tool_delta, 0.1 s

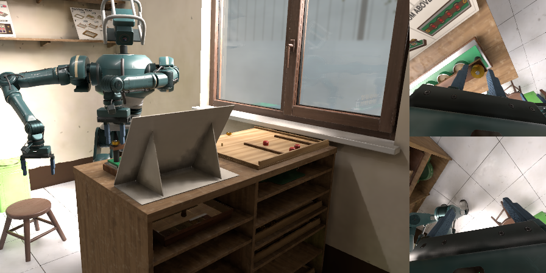R -749 561 1493, 0 100 0, -99 0 -14, 110. L -326 336 1241, 1 100 1, -100 1 5, 42. Base. Camera 1244, 0 25 97, 100 -2 0

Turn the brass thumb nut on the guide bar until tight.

L500500500500500500500
